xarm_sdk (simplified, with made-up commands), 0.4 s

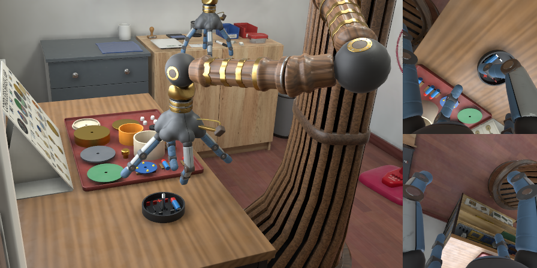R 297 -499 160, 0 0 -100, 0 100 0, 195, tips 0 -110 179, 109 0 179, 0 109 179, -109 0 179. L 464 454 80, 0 0 -100, -28 96 0, 57, tips 0 38 179, 144 0 160, 0 -38 179, -146 0 157. Base. Camera 520 1507 681, -10 -90 -42, -100 9 4
right.set_servo_cartesian([296.9, -498.5, 160.4, -180.0, -0.1, 180.0])
right.set_gripper_position(850)
right.move_thumb(0.0, -109.6, 178.9)
right.move_index(109.4, -0.1, 179.0)
right.move_middle(0.0, 109.4, 179.0)
right.move_ring(-109.4, -0.1, 179.0)
left.set_servo_cartesian([464.1, 454.5, 80.1, 179.8, 0.3, -163.6])
left.set_gripper_position(247)
left.move_thumb(0.0, 38.4, 178.7)
left.move_index(143.7, 0.0, 159.7)
left.move_middle(0.0, -37.8, 179.1)
left.move_ring(-146.0, 0.0, 157.5)
base.move(0.0, 0.0, 0.0)

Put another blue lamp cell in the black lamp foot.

right.set_servo_cartesian([297.2, -498.8, 160.1, -180.1, -0.2, 180.0])
right.move_index(109.3, -0.1, 179.0)
right.move_middle(0.0, 109.3, 179.0)
right.move_ring(-109.3, -0.1, 179.0)
left.set_servo_cartesian([447.2, 358.5, 82.1, 180.2, 0.1, -164.1])
left.move_thumb(0.0, 38.5, 178.7)
left.move_index(146.5, 0.0, 157.0)
left.move_middle(0.0, -38.3, 179.3)
left.move_ring(-145.8, 0.0, 157.8)
base.move(0.1, 0.0, 0.0)
